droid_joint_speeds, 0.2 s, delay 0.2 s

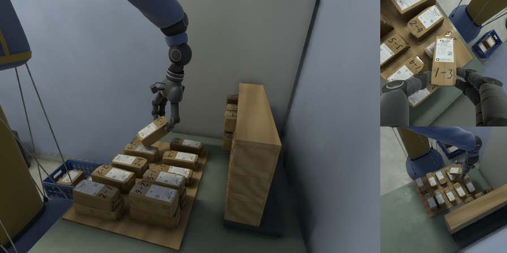R joints 100 2 -128 81 -56 29 35, 751 89 146, -25 0 -97, -68 71 17, 48, tips 0 -36 176, 15 35 178, -15 35 178. Torso joints 850. Base. Camera 972 -593 503, -15 87 -47, 98 18 2

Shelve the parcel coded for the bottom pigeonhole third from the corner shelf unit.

[0.12, 0.06, 0.00, 0.20, 0.04, -0.23, -0.55, 0.78, 0.000, 0.000, 0.000, 0.000, 0.000, 0.000, 0.000, 0.000, 0.000, -0.023, 0.000, 0.000, 0.00]
